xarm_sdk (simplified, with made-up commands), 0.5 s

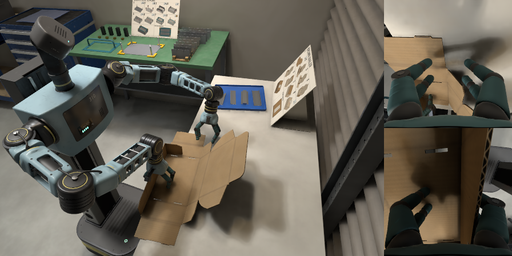R 398 -9 816, 2 0 -100, -99 -10 -2, 60, tips 18 -40 131, 19 36 131, -19 37 131, -19 -41 131. L 493 279 836, -4 -37 -93, 99 13 -9, 58, tips 18 37 131, 19 -37 131, -19 -37 131, -19 37 131. Base. Camera 816 -522 1687, -33 66 -67, 92 40 -6
right.set_servo_cartesian([397.9, -8.5, 815.7, -178.8, 0.1, -84.3])
right.set_gripper_position(454)
right.move_thumb(18.2, -40.3, 130.6)
right.move_index(18.6, 35.5, 130.6)
right.move_middle(-18.6, 37.0, 131.1)
right.move_ring(-18.6, -40.5, 130.7)
left.set_servo_cartesian([493.4, 279.4, 836.3, -174.2, 20.9, 99.8])
left.set_gripper_position(438)
left.move_thumb(18.5, 37.1, 131.1)
left.move_index(18.6, -36.7, 131.4)
left.move_middle(-18.6, -36.7, 131.5)
left.move_ring(-18.6, 36.7, 130.9)
base.move(0.0, 0.0, 0.0)

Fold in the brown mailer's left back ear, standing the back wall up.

right.set_servo_cartesian([396.3, -8.8, 812.0, -179.9, 0.0, -84.3])
right.set_gripper_position(446)
right.move_thumb(18.2, -38.3, 130.6)
right.move_index(18.6, 37.0, 130.6)
right.move_middle(-18.6, 37.0, 130.8)
right.move_ring(-18.6, -37.7, 130.7)
left.set_servo_cartesian([473.7, 236.4, 857.3, -168.4, 16.9, 109.1])
left.set_gripper_position(440)
left.move_thumb(18.5, 36.9, 131.3)
left.move_index(18.6, -37.0, 131.4)
left.move_middle(-18.6, -36.4, 131.9)
left.move_ring(-18.6, 37.0, 130.9)
base.move(0.1, 0.0, 0.0)
